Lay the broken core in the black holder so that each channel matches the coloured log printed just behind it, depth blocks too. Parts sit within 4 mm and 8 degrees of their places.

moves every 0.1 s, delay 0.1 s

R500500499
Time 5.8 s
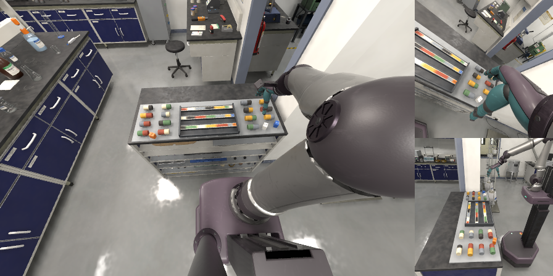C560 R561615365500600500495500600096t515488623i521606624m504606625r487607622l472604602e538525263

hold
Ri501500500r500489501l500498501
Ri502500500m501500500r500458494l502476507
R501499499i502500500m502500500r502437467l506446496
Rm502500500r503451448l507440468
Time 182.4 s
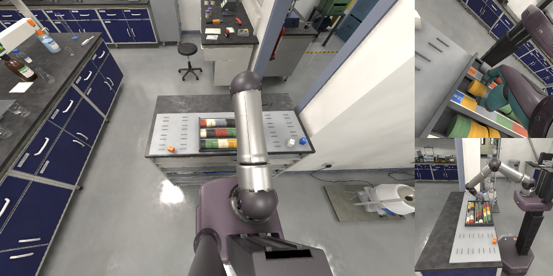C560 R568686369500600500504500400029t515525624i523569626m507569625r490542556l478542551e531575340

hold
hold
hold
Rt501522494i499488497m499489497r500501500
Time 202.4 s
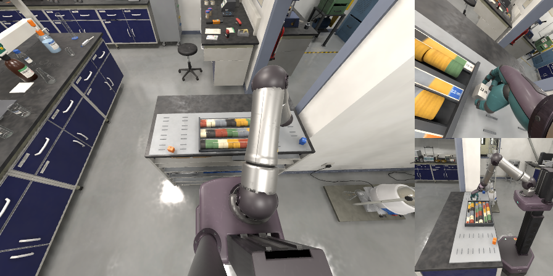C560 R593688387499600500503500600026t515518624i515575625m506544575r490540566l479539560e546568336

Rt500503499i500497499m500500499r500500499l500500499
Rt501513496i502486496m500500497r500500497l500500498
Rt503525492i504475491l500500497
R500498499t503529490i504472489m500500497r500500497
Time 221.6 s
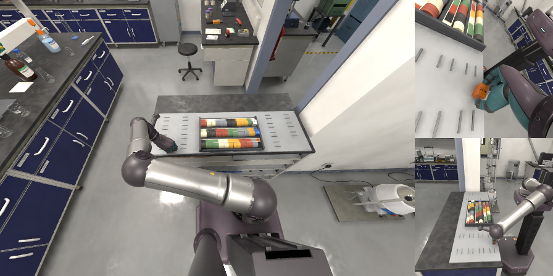C560 R444688341500600500594500466027t515518624i515576625m506543575r490540566l479539559e454595279

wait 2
Rt500506500i500495500
Rt500512500i500489500
Rt500512500i500489500
Rt500502499i500498499m500500499
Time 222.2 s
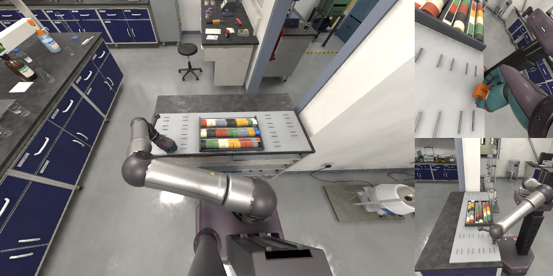C560 R444688341500600500594500466019t515523624i515571625m506543575r490540566l479539559e454595279

Rt501512496i502488496m500500497r500500498l500501498
Rt502524492i503477492r500500497l500500497
R501498499t503529490i504473490m500500497r500500497
R501496499m500500497r500500497l501500498
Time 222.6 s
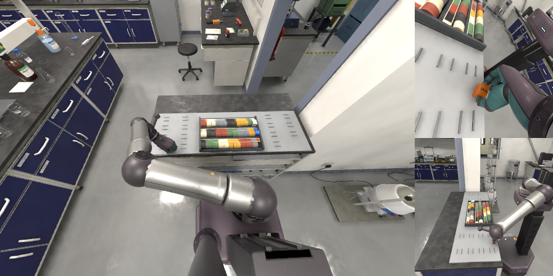C560 R444688341500600500594500466016t515525624i515569625m506543572r490540564l479539558e454595279

R501490499t503529490i504471490m500500497r500500497l501501498
R502482499500500501500m500500497r500500497l501501498
R507467500500498501500m500500497r500500497l500500498
R514456500500495501500
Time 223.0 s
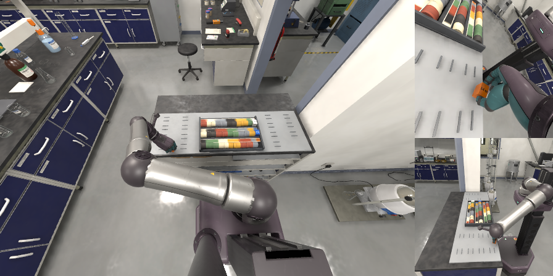C560 R445685341500600500594500466016t515525624i514569625m506543569r490540560l479540555e454593278

R527460500500489500500m500500497r500501497l500500498
R541474500500484500500
R554487502500479499500e506475473
R561495502500475499500m500501498r499501499l500501499
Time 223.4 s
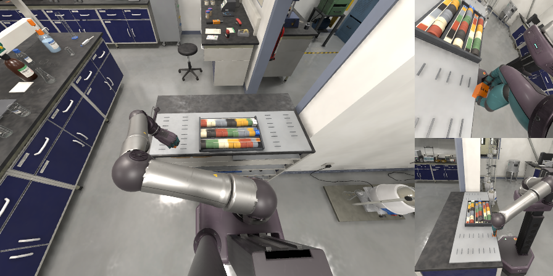C560 R452673342499600500597501477016t515525624i514569625m507543565r490541557l479540552e457582272

R565498502501473499500
R567499502501472500500
R568499503501472500500m500501499r500502499l500501499
R568500503500472499500
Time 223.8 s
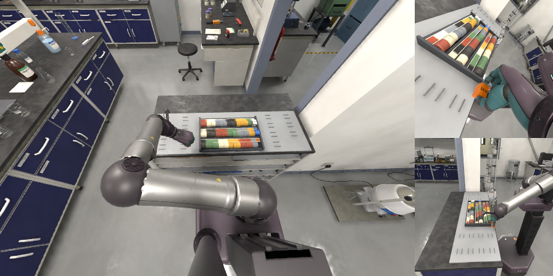C560 R474672343499600500600501508016t515525624i514569625m507544563r490542557l478541551e460573264

R568500503500473499500
R568500503501473499500
R568500503501473500500
R568500503501472500500
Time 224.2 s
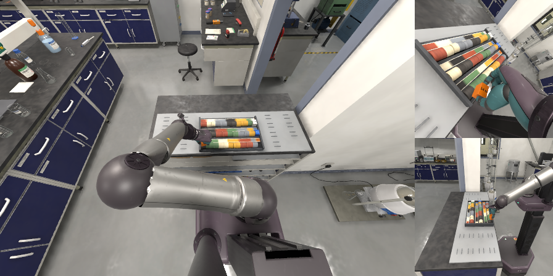C560 R497672345499600499592501540017t515525624i515569625m506545562r490543556l478542551e465563264

R568500503501472499500
R568500503501472499500
R568500503501473499500
R568499503501473500500
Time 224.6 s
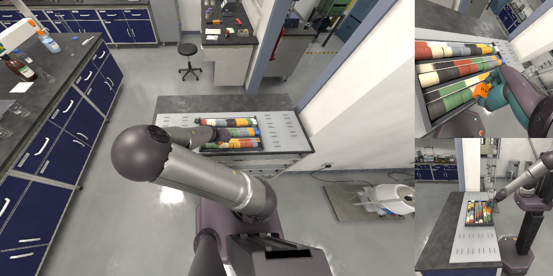C560 R521672346500600499573501568017t515525624i515569625m506545562r490543556l478542551e474553275

R567499503501473500500e557481565
R565499502501474500500e561488563
R563500501500474501500e564495559
R562500501500474501500
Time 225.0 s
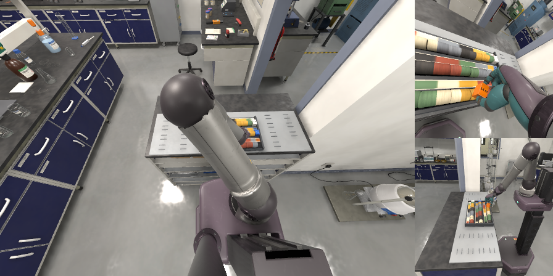C560 R544672348500600500547500588017t515525624i515569625m506545562r490543556l478542551e493546298

R563500502500474501500
R564501501501474500500
R559504500501476500500
R551509499500480501500
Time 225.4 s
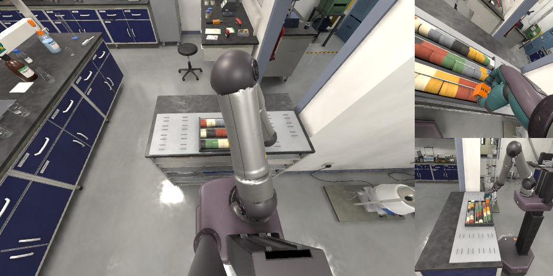C560 R565672349500600500517500599017t515525624i515569625m506545562r490543556l478542551e517547316

R535511499500486501500
R521509499500492500500t502529490
R509505499
hold
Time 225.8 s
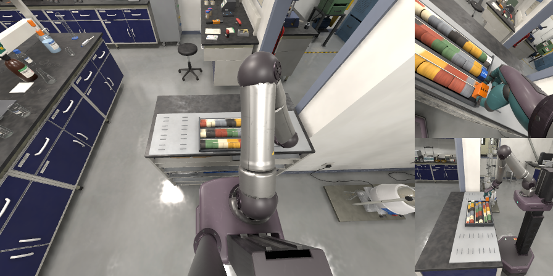C560 R579675349500600500497500600017t515525624i515569625m506545562r490543556l478542551e532553326

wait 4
R500500499
hold
hold
R499500499500499501500
R499502498
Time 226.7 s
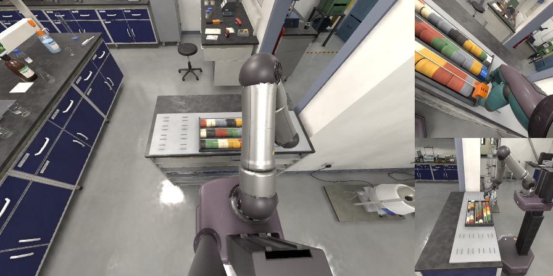C560 R580676349500600500497500600017t514525624i515569625m506545562r490543556l478542551e533554327

R499504498500498500500
R499506499
R499506499
R500507499
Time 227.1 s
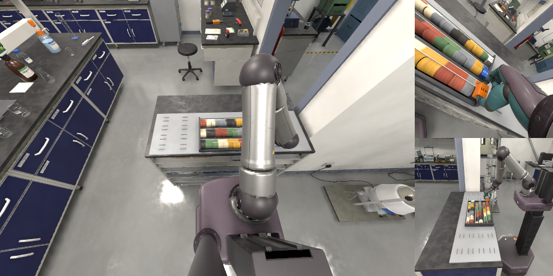C560 R579677349500600500495500600017t514525624i515569625m506545562r490543556l478542551e533555328

R501506499
R501506499
R500506499
R500507499
